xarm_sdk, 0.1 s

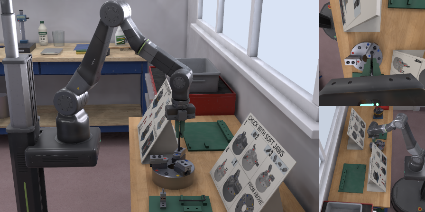R 512 -218 176, 1 0 -100, 99 13 1, 5. Base. Camera 332 -1647 805, 6 94 -33, 100 -6 1
arm.set_servo_cartesian([511.8, -218.4, 175.7, 179.6, -0.2, 97.2])
arm.set_gripper_position(42)
base.move(0.0, 0.0, 0.0)

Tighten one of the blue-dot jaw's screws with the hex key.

arm.set_servo_cartesian([507.7, -218.8, 176.1, 179.7, -0.2, 72.2])
arm.set_gripper_position(2)
base.move(0.0, 0.1, 0.0)
